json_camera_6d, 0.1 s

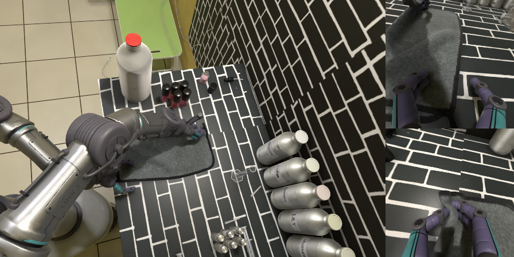R 18 6 786, 52 12 84, 46 80 -39, 0, tips 0 -3 91, 8 6 94, -8 8 95. L -176 135 700, 65 12 75, 22 91 -34, 60, tips 0 36 96, 8 -35 97, -8 -36 97. Camera 1545, 19 -33 -92
{"right": {"position": [0.018, 0.006, 0.786], "rotation": [0.719, -0.591, -0.366, 0.456, 0.799, -0.393], "gripper": 0.000, "thumb": [0.000, -0.003, 0.091], "index": [0.008, 0.006, 0.094], "middle": [-0.008, 0.008, 0.095]}, "left": {"position": [-0.176, 0.135, 0.700], "rotation": [0.727, -0.391, -0.564, 0.224, 0.912, -0.344], "gripper": 0.060, "thumb": [0.000, 0.036, 0.096], "index": [0.008, -0.035, 0.097], "middle": [-0.008, -0.036, 0.097]}}

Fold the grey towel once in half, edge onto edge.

{"right": {"position": [0.018, 0.003, 0.786], "rotation": [0.727, -0.571, -0.381, 0.437, 0.813, -0.384], "gripper": 0.000, "thumb": [0.000, 0.012, 0.081], "index": [0.008, -0.007, 0.088], "middle": [-0.008, -0.008, 0.086]}, "left": {"position": [-0.178, 0.135, 0.697], "rotation": [0.727, -0.394, -0.562, 0.227, 0.911, -0.346], "gripper": 0.060, "thumb": [0.000, 0.036, 0.096], "index": [0.008, -0.035, 0.096], "middle": [-0.008, -0.035, 0.097]}}
